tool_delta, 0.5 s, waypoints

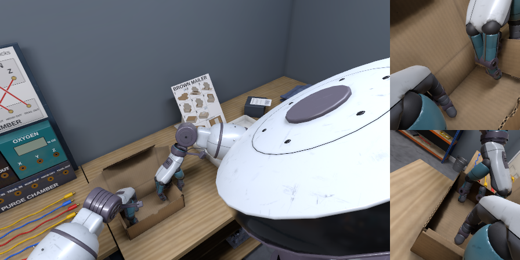R -161 774 678, 1 100 1, -82 1 -57, 32, tips 22 24 153, 22 96 154, 8 55 95. L -296 786 589, 9 100 3, 16 1 -99, 22, tips 21 -30 153, 22 -90 155, 9 -54 93. Base. Camera 808, -5 57 82, 100 9 0

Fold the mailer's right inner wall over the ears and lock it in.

R496497511500502500501t500500500i500496501m499504512 L496503526499500500520t500519502i499497501m500500500
